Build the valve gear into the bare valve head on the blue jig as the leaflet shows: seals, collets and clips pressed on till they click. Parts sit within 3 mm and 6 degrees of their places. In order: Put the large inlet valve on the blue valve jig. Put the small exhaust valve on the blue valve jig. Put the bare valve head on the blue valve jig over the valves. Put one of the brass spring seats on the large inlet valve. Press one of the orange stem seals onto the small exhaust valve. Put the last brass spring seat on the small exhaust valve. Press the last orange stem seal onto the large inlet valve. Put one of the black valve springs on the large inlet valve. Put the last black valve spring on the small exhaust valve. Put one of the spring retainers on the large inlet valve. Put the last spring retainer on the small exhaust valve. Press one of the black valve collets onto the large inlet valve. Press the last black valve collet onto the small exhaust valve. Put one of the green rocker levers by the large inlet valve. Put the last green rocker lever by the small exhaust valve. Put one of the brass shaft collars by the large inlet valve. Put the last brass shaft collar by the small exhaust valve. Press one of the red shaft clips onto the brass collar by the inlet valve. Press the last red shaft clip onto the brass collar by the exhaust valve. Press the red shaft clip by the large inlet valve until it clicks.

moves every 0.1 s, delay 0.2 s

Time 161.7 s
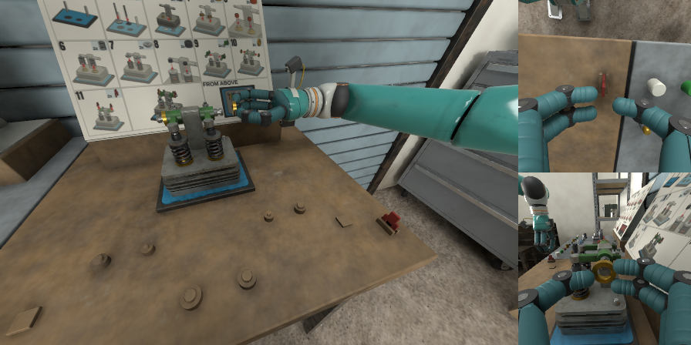C540 R487534330405499470470499595017t500481630i512517631m488514630e582519286 L424553246500600501405500468015t500517630i512485631m488485631e371485193 E483540

R500500500500499499500 L500502500
R500501501500497498500 L501505500499500500500
R499502501501496496500 L501510499
R497502500501495496500 L501513500
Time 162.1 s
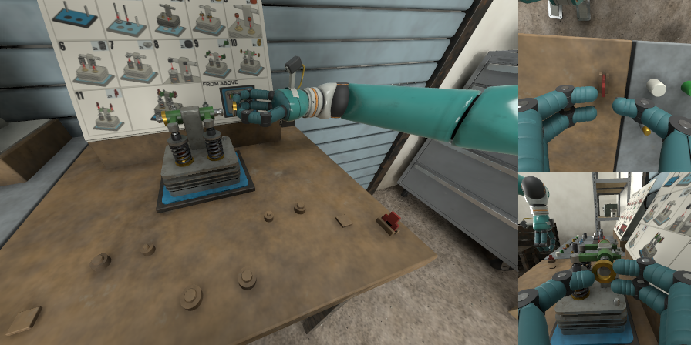C540 R487534330405500468468499595017t500481630i512516631m488514630e581519286 L424554246500600501405501468015t500517630i512485631m488485631e371486193 E483540

R495501499500496496500 L501514499500501500500
R491501498500497497500 L501514499t500495500i500504500m500504500
R490501497500498498500 L500510500t500494500i500505500m500505500
R489500497 L500505501i500505500m500505500
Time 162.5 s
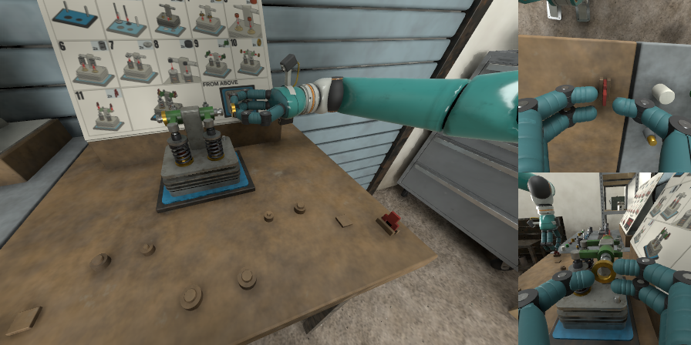C540 R486535329407505463463501593017t500481630i512516631m488514630e578516289 L424559245500600500405500469015t500517630i512485631m488485631e372489193 E483540

R490500497 Lt500496500i500505500m500505500
R491500497 Lt500497500i500505500m500505500
R492500497 Lt500496500i500505500m500505500
R493500498 Lt500496500i500504500m500504500
